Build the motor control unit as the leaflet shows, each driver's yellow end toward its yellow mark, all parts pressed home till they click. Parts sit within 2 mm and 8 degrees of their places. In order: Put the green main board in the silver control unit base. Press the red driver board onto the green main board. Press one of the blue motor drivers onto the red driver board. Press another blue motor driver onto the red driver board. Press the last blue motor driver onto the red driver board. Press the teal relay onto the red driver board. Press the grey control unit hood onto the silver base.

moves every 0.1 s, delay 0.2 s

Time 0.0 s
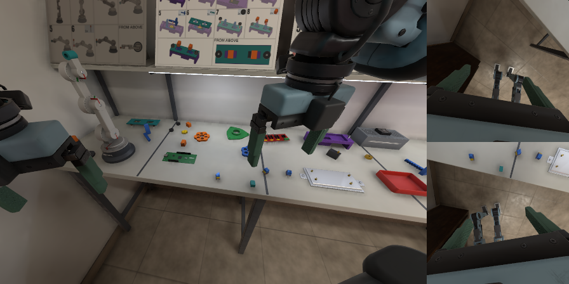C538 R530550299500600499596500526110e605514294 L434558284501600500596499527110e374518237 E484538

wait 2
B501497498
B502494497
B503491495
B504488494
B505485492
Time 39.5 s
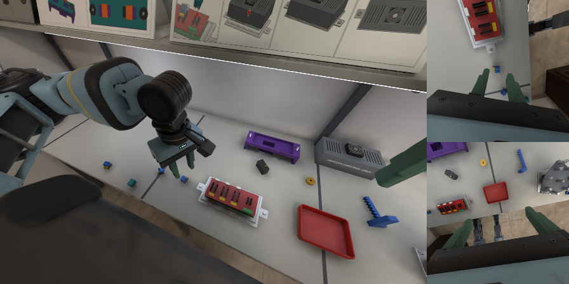C548 R567547266500600499592500460110e622511215 L475589302500600491422494438036e399544317 E523549

L447505516499521499500
L446506514500521499500
L446506512502521498500
L445507510503521498500
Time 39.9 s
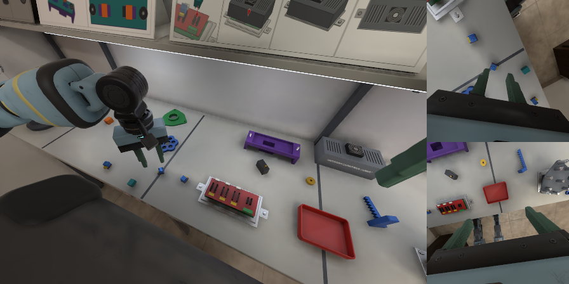C548 R567546266500600499592500460110e622510215 L452591309498599488406494466036e377544302 E523549

L448507507503520498500
L452507505504519498500
L459507504505517499500
L466507502505514499500e486498466
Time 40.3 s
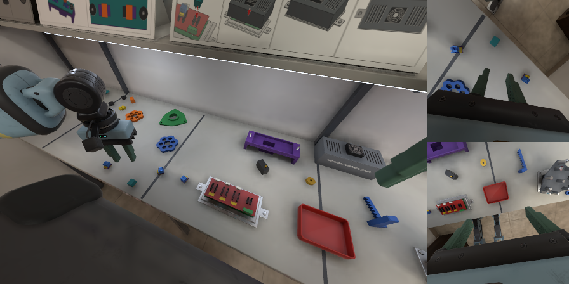C548 R567546266500600499592500460110e623511215 L431594314499600491400498492036e361543282 E523549

L474506501503510499500
L482504501502507499500
L490502501
L497501500501501501500
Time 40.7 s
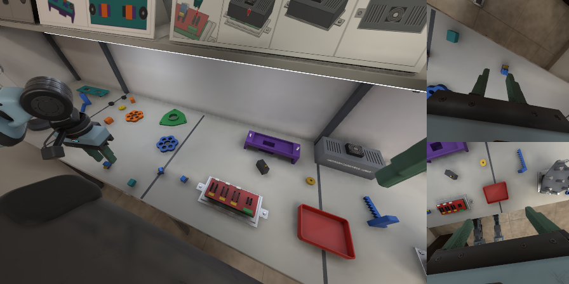C548 R567546266500600499592500460110e622510215 L413597315500600499401500517036e354541266 E523549

L500500500
L501500500500500500500
L500501500
L499507501
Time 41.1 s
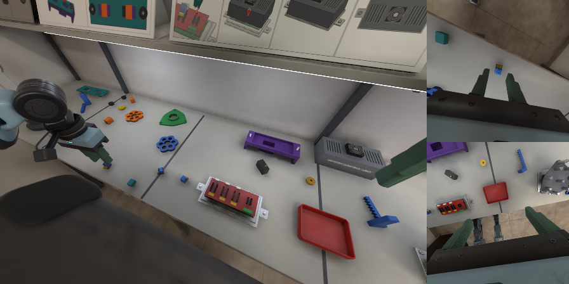C548 R567546266500600499592500460110e622510215 L410598315500600500402500520036e353541263 E523549

L499513501500499500500
L500515501
L500512500
L500507500
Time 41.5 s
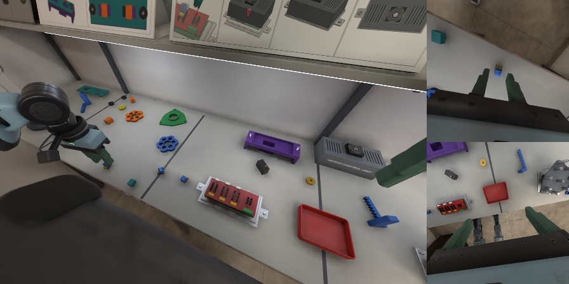C548 R567546266500600499592500460110e622510215 L410600316500600500402500519036e353541263 E523549

hold
hold
L500500500500500500471
hold
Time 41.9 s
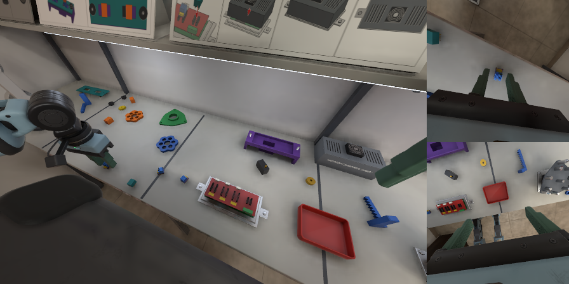C548 R567546266500600499592500460110e622510215 L410604316500600500402500519036e353541264 E523549

hold
hold
hold
hold
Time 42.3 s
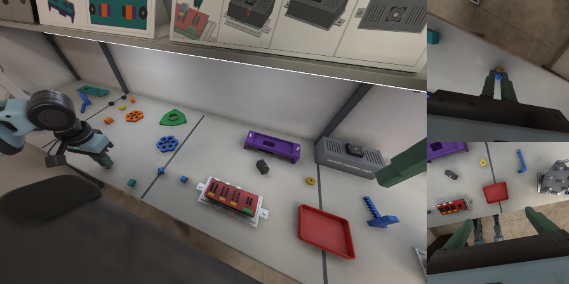C548 R567546266500600499592500460110e622510215 L410604316500600500402500519013e353541264 E523549

L503490500
L509481500499501500500
L524480499496502500500
L539484499495503500500
L549487498495503501500
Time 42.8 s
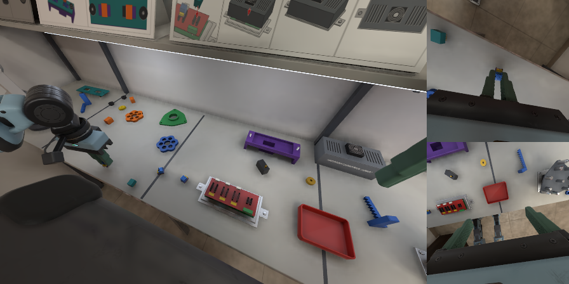C548 R567546266500600499592500460110e622510215 L412600316500600500402500520013e354541265 E523549

L554488495495503501500
L556489492496504500500
L556491491497504500500e537501549
L555492489498504500500e542498546
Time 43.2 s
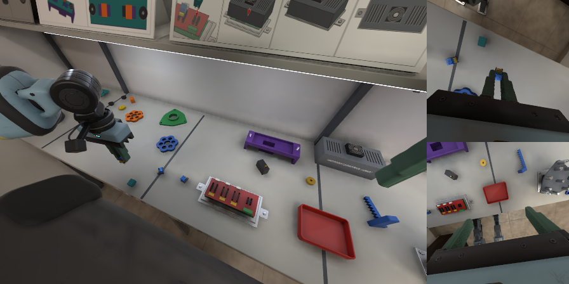C548 R567546266500600499592500460110e622510215 L432593314499600492403500524013e363543285 E523549

L555492487500504500500e544498542
L554494484501504499500e546499537
L554495483502504499500e550498534
L553495482503503499500
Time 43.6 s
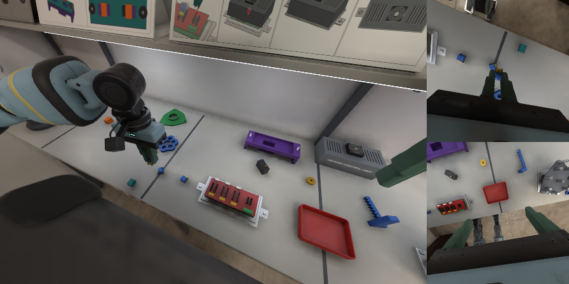C548 R567546266500600499592500460110e622510215 L456589309497599490405500530013e381544305 E523549

L553495481504503498500
L550497481504504498500
L547499482504504498500e555494514
L541501484503503498500
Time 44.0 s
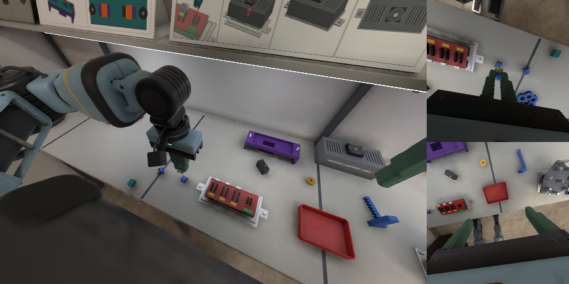C548 R567546266500600499592500460110e622510215 L480587301498600494406500535013e406543319 E523549

L532503487502502499500
L518509493502501499500
L507513497
L502509499
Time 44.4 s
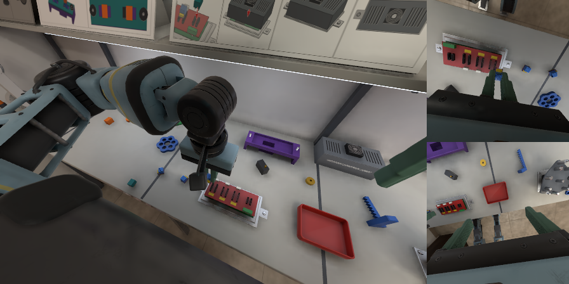C548 R567547266500600499592500460110e622511215 L496588294499600499408500539013e427542324 E523549

hold
hold
hold
L499503500
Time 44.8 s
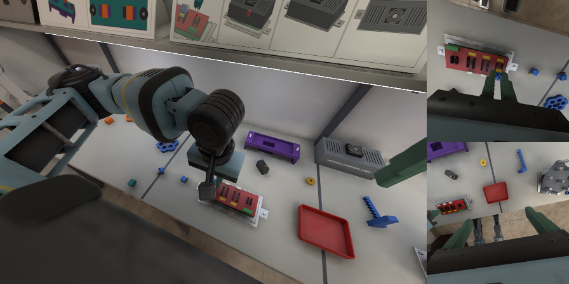C548 R567547266500600499592500460110e623511215 L500592293500600500408500540013e429544324 E523549

L499506500
L499506500
L500505500
L500505500
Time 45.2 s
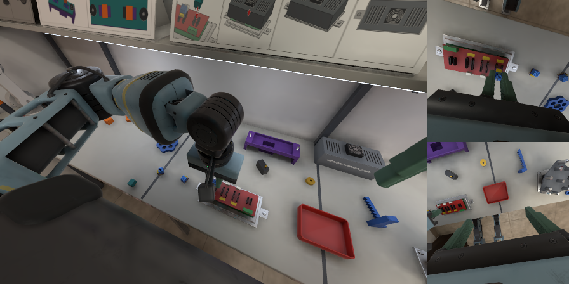C548 R567547266500600499592500460110e622511215 L499593293500600500408500540013e429545324 E523549

L500505500
L500506500
L500508500
L500510500
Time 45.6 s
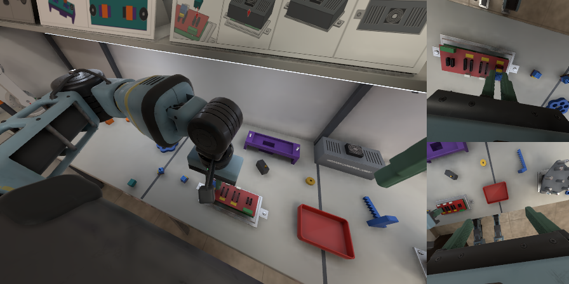C548 R567547266500600499592500460110e622511215 L499595293500600500408500540013e429546324 E523549

L500513500
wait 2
L500505500
L500499500
L500497500
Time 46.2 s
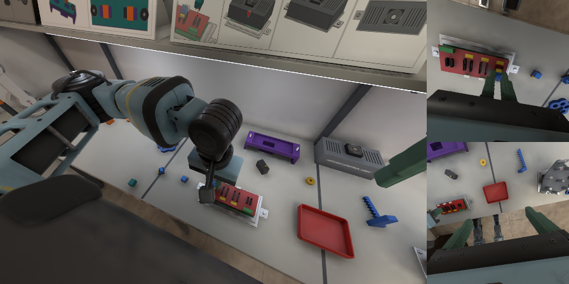C548 R567547266500600499592500460110e623511215 L499596293500600500408500540013e429547324 E523549

hold
hold
hold
L500498500500500499510
L500499500500500499508
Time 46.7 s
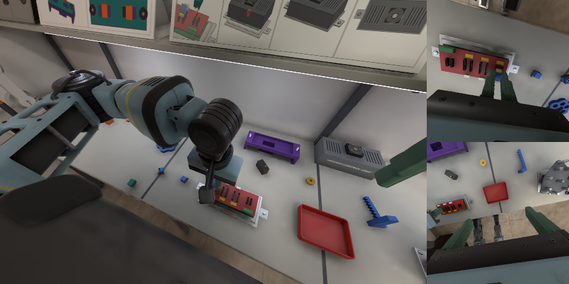C548 R567547266500600499592500460110e622511215 L499595293500600500408500540013e429546324 E523549

hold
L500501500
hold
hold
hold
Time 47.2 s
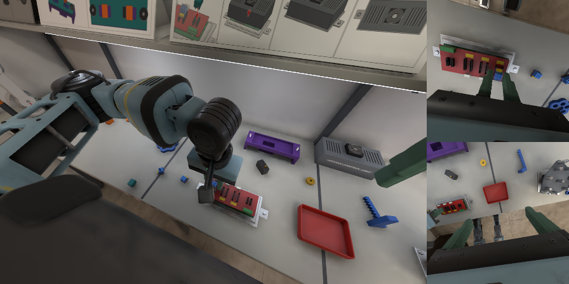C548 R567547266500600499592500460110e622511215 L499595293501600500408501540021e428546324 E523549

hold
L498490501500501500500
L493481503500504500500
L478483508500513500500
L463491514500522500515e457493493
L452500518500529500500
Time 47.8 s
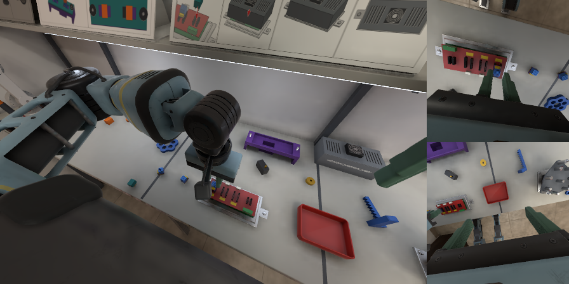C548 R567547266500600499592500460110e622511215 L498591294501600500409501542021e427544324 E523549

L448507519499532501500
L450512518500531501500
L454514516500529500500
L461513514500526500500
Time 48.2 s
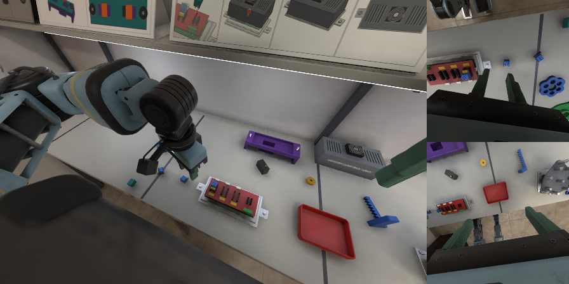C548 R567546266500600499592500460110e623510215 L479590301501600500433501575036e404544318 E523549

L468511512500521501500
L476509509500516501500
L483507506500511501500
L491504503500506500500
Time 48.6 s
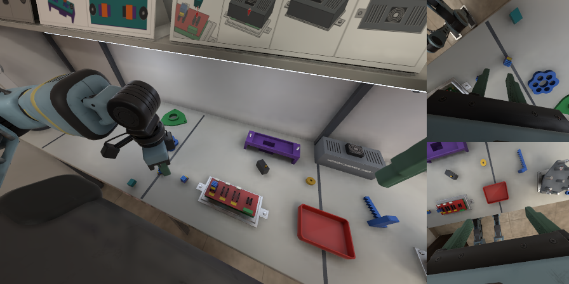C548 R567546266500600499592500460110e623510215 L463595307501600500463501593036e384547307 E523549

hold
L500500500
hold
L500501500
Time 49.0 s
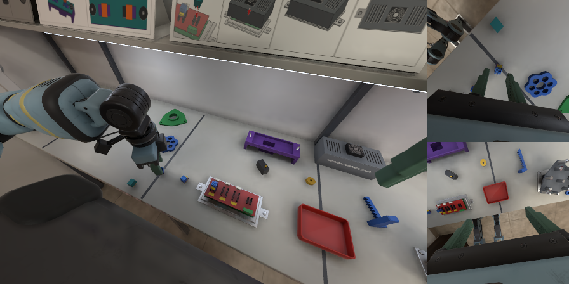C548 R567546266500600499592500460110e622510215 L457598309500600500477501597036e379547304 E523549

L500507500500503500500
L500514500500505501500
L500515500500504501500
L500512501
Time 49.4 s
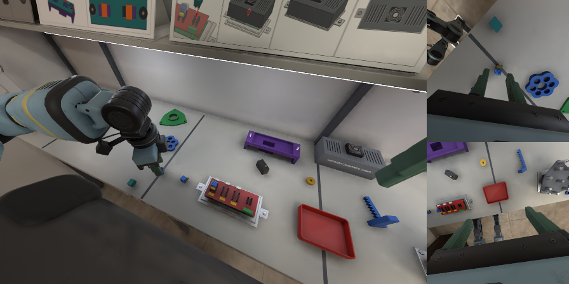C548 R567546266500600499592500460110e622510215 L457599309500600500478500598036e379548304 E523549

L500507500e500499500
hold
hold
L499500500500500499471
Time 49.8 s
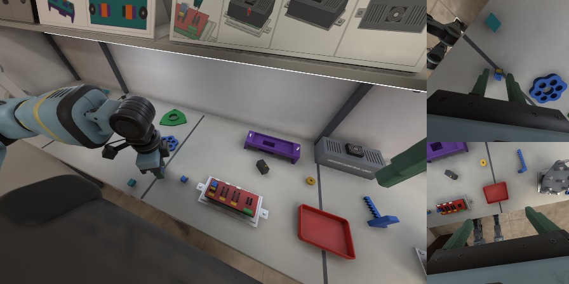C548 R567546266500600499592500460110e622510215 L457604309499600500482500598036e380549304 E523549

hold
L500500500500500500500
hold
hold
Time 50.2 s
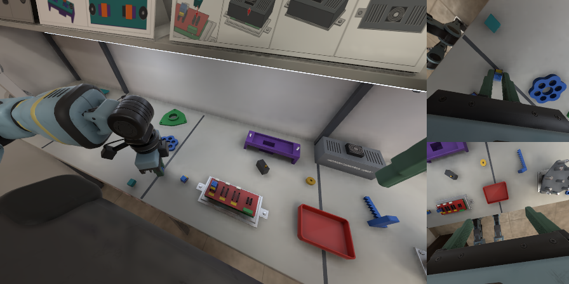C548 R567546266500600499592500460110e622510215 L456604309500600500482500598013e379549303 E523549

hold
hold
hold
L503490499500498500500
L508480498500496500500
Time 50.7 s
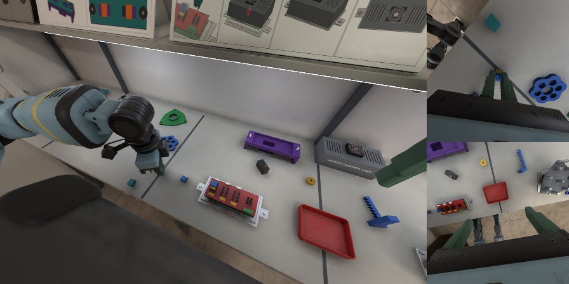C548 R567546266500600499592500460110e622510215 L456604309500600500482500598013e379549304 E523549

L520476493500489500500
L534477488500480500500
L544478484500475501500e549491531
L549480481500472501500e558488530
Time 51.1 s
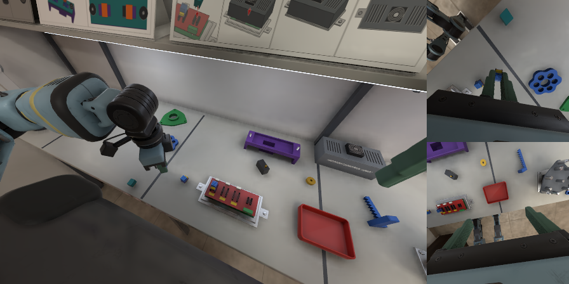C548 R567546266500600499592500460110e623510215 L463596307500600500469500595013e384547307 E523549

L551484480500471500500e561489525
L551487480500471499500e562491519
L550491481500472499500e559493514
L547496482500474500500e557492508
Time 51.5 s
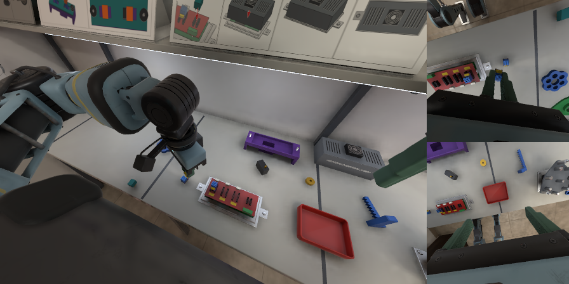C548 R567547266500600499592500460110e622511215 L481589300499600500437500578013e408543320 E523549

L540502484500478500500e547497504
L532506487500483499500
L518512493500490499500
L507514497
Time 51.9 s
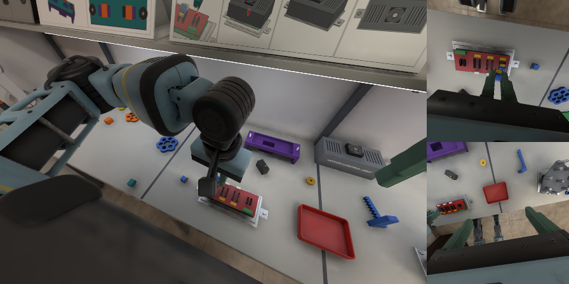C548 R567546266500600499592500460110e622510215 L503587291499600499411499546013e432540324 E523549

L502509499500499500500
L500503500
hold
hold
